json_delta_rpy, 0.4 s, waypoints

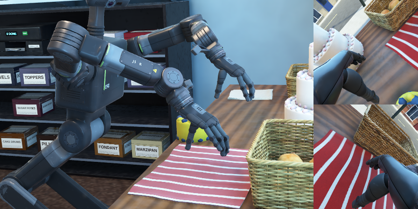R 563 -362 858, 1 0 -100, 99 -14 1, 96, tips 16 -12 123, 21 106 124, 4 106 125, -13 107 122, -28 104 102. L 584 -67 946, 1 0 -100, -97 24 -1, 96, tips 15 12 123, 21 -106 124, 4 -106 125, -13 -107 122, -28 -104 102. Camera 900 -1663 1315, -34 91 -23, 94 33 -6

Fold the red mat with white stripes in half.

{"right": {"position": {"x": -4.8, "y": -166.4, "z": -0.5}, "rotation": {"roll": 0.2, "pitch": 0.0, "yaw": -5.2}, "thumb": {"thumb_x": -0.6, "thumb_y": 0.3, "thumb_z": 0.2}, "index": {"index_x": 0.0, "index_y": -0.1, "index_z": 0.0}, "middle": {"middle_x": 0.3, "middle_y": 0.4, "middle_z": 0.2}, "ring": {"ring_x": 0.0, "ring_y": -0.1, "ring_z": 0.0}}, "left": {"position": {"x": -5.4, "y": -130.3, "z": -48.2}, "rotation": {"roll": 0.0, "pitch": -0.1, "yaw": 0.0}}}
